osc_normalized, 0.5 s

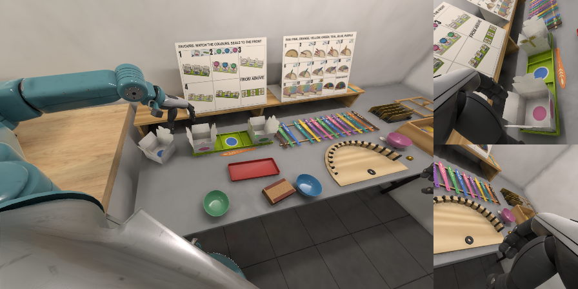R 605 -407 970, 15 -7 -99, 97 -19 16, 37, tips 15 21 124, 22 73 125, 4 73 125. L 447 356 995, 2 -2 -100, -98 21 -2, 82, tips 15 2 125, 21 -95 126, 4 -96 125. Base. Head 29 49. Camera 137 38 1358, 58 32 -75, 48 -88 0

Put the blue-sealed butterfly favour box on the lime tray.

[0.000, 0.000, 0.000, 0.000, 0.000, 0.000, 0.23, 0.000, 0.000, 0.000, 0.000, 0.000, 0.000, 0.000, 0.000, 0.000, -0.124, 0.369, -0.081, -0.043, -0.042, -0.549, 0.08, 0.001, -0.100, 0.002, 0.000, 0.092, 0.001, 0.000, 0.087, 0.000, 0.000, 0.000, 0.000, 0.000, 0.000]
